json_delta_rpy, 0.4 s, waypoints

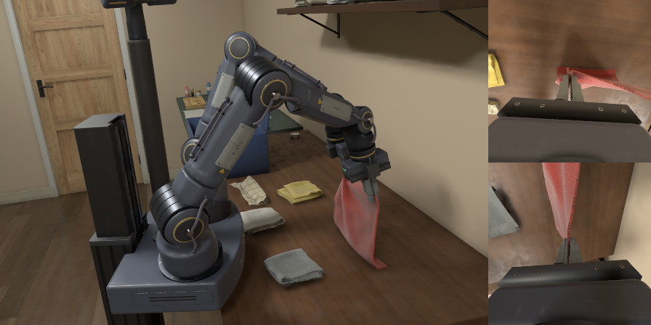R 534 2 215, 23 5 -97, 94 25 23, 3. L 504 189 208, 23 6 -97, 26 -96 0, 4. Base. Camera 280 -1063 711, -7 94 -33, 100 5 -8

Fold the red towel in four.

{"right": {"position": {"x": -22.9, "y": -7.0, "z": -25.3}, "rotation": {"roll": -0.6, "pitch": 3.4, "yaw": 0.4}, "grip": 0.01}, "left": {"position": {"x": -23.0, "y": -6.5, "z": -26.3}, "rotation": {"roll": -1.1, "pitch": 3.1, "yaw": 0.3}, "grip": 0.01}, "base": {"forward": 0.0, "left": -0.1, "turn_left": 0.0}}
